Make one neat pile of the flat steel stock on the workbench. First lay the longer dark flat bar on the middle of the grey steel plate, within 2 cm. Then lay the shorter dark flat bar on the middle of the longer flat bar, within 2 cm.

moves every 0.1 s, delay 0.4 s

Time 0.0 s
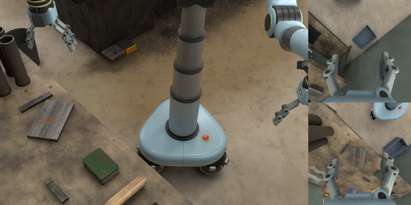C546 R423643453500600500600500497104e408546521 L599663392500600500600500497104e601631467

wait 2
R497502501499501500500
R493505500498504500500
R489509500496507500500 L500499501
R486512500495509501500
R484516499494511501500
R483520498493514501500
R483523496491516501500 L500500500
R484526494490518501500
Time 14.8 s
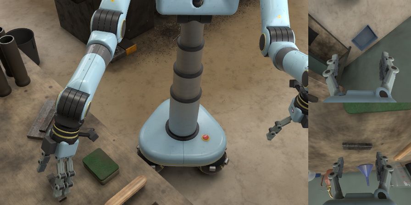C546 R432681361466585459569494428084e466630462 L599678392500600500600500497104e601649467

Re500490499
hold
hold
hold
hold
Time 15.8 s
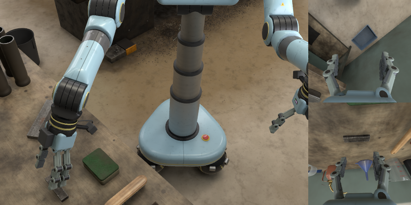C546 R432674361465585460569494428072e466617462 L599671392500600500600500497104e601639467

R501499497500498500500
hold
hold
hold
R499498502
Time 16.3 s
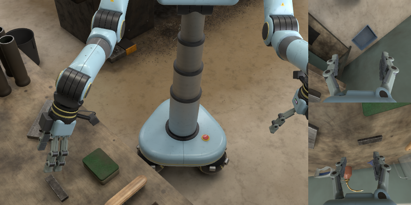C546 R428674376458585468552493415072e465635471 L598671392500600500600500497104e601639467

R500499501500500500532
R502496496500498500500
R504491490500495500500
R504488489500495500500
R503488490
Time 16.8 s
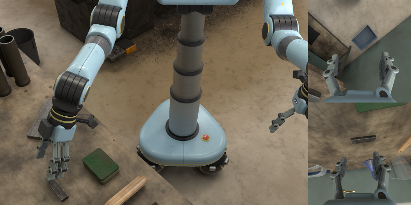C546 R430674368462585462563493423072e465629467 L598671392500600500600500497104e601639467

R502492494
R501496497
hold
hold
hold
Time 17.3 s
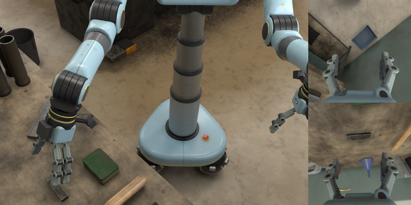C546 R432669363464585461567494426104e466621463 L599671392500600500600500497104e601639467

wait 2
R501503501e500507501 L500503501e500504500
R501511501e500515501 L500511501e500512500
R501521501e500523500 L500521501e500520500
R500527500e500526500 L500527500e500524500
R500527500e500527500 L500527500e500525500
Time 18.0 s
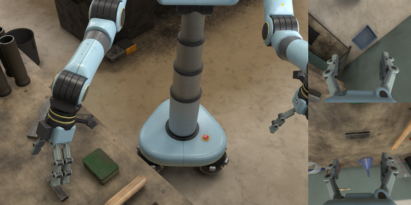C546 R432670363464585460567494426104e466622463 L598671392500600500600500497104e601639467

R500524500e500527500 L500524500e500524500
R500521500e500527500 L500521501e500524499
R500518500e499528500 L500518501e500523498
R500511500e499524500 L500512501e500519498
R500503501 L500503500
